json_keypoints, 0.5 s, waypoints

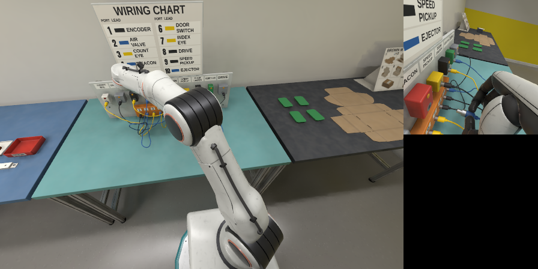R 676 210 994, 37 -8 -93, -20 -98 0, 0, tips 24 50 155, 26 80 157, 10 64 89, -14 61 79, -31 60 72. Base. Head -8 49. Camera 19 147 1503, 65 -9 -75, -14 -99 0
{"arm": {"points": [631.7, 218.7, 1105.1, 677.7, 219.7, 993.8, 673.7, 199.7, 993.9], "thumb": [23.9, 50.2, 155.2], "index": [25.8, 79.6, 157.3], "middle": [9.5, 64.2, 89.1], "ring": [-14.2, 61.0, 79.2], "little": [-31.1, 59.7, 72.1]}, "base": [0.0, 0.0, 0.000], "head": [-0.135, 0.849]}

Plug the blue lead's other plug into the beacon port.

{"arm": {"points": [645.0, 213.9, 1104.1, 691.0, 219.0, 992.9, 688.7, 199.1, 992.9], "thumb": [24.9, 56.3, 152.2], "index": [26.7, 73.7, 154.4], "middle": [9.5, 64.2, 89.2], "ring": [-14.8, 60.9, 78.9], "little": [-30.4, 59.7, 72.3]}, "base": [-0.2, 0.0, 0.000], "head": [-0.133, 0.849]}
